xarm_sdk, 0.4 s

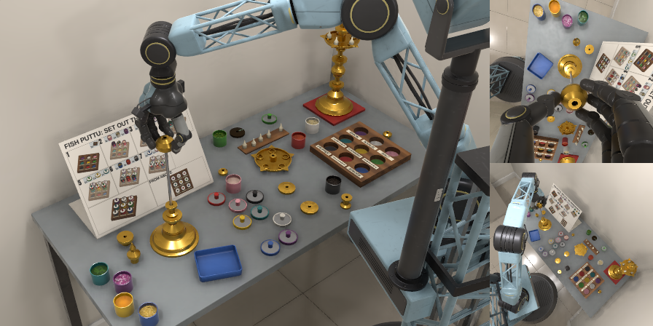R 438 636 363, 3 2 -100, 85 53 4, 45, tips 0 -31 175, 30 23 176, 0 38 179, -30 19 175. Base. Camera -792 842 1284, 74 -25 -63, -32 -95 0
arm.set_servo_cartesian([438.1, 635.8, 363.2, 177.8, 0.2, 122.0])
arm.set_gripper_position(254)
arm.move_thumb(0.0, -30.6, 175.4)
arm.move_index(30.3, 23.4, 176.4)
arm.move_middle(0.0, 38.2, 179.1)
arm.move_ring(-30.3, 19.4, 175.0)
base.move(0.0, 0.0, 0.0)

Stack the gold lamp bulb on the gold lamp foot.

arm.set_servo_cartesian([437.1, 637.0, 330.8, 177.7, 9.0, 121.6])
arm.set_gripper_position(171)
arm.move_thumb(0.0, -13.3, 170.2)
arm.move_index(30.3, 18.1, 174.9)
arm.move_middle(0.0, 15.2, 173.7)
arm.move_ring(-30.3, 19.4, 175.4)
base.move(0.1, 0.0, 0.0)
